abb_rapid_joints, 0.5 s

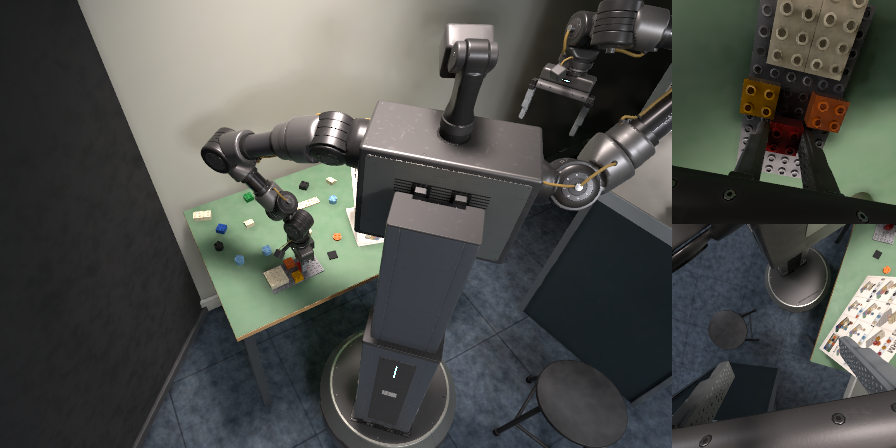R joints 144 42 -88 136 -72 66 -143, 266 -216 1377, -21 6 -98, 30 95 0, 110. L joints 24 67 -111 119 -7 -50 59, 107 381 771, 0 1 -100, 70 71 0, 31. Torso joints 880. Base. Camera -725 38 2022, 63 17 -76, 27 -96 1
T_ROB_R: MoveAbsJ [143.9,41.8,-88.1,136.4,-71.9,65.9,-143.3], vmax, fine, tool0;
T_ROB_R: g_MoveTo 110.0;
T_ROB_L: MoveAbsJ [23.8,66.9,-110.9,119.3,-7.2,-50.4,59.1], vmax, fine, tool0;
T_ROB_L: g_MoveTo 30.5;
Set_torso [880.1];
Set_base [0.0,0.0,0.0];

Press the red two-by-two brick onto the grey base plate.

T_ROB_R: MoveAbsJ [143.9,41.8,-88.1,136.3,-71.9,65.8,-143.4], vmax, fine, tool0;
T_ROB_L: MoveAbsJ [24.1,66.8,-110.6,119.0,-8.0,-50.2,59.7], vmax, fine, tool0;
T_ROB_L: g_MoveTo 0.0;
